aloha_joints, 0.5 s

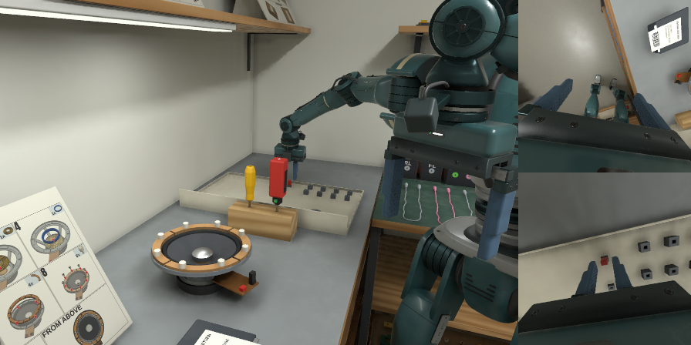R joints 93 115 -138 45 115 -55 70, -62 -795 51, -12 -9 -99, -58 81 0, 28. L joints 102 32 -83 96 -79 101 -115, 457 120 336, 0 0 -100, 0 -100 0, 110. Torso joints 468. Base. Camera 852 353 524, -53 -79 -30, -83 55 2
[1.772, 0.565, -1.457, 1.676, -1.375, 1.771, -2.001, 1.00, 1.620, 2.011, -2.407, 0.791, 2.010, -0.962, 1.228, 0.25, 0.468, 0.000, 0.000, 0.000]

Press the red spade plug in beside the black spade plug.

[1.769, 0.566, -1.459, 1.678, -1.378, 1.767, -2.001, 1.00, 1.743, 2.007, -2.485, 0.749, 1.960, -0.963, 1.230, 0.25, 0.470, 0.000, 0.000, 0.000]
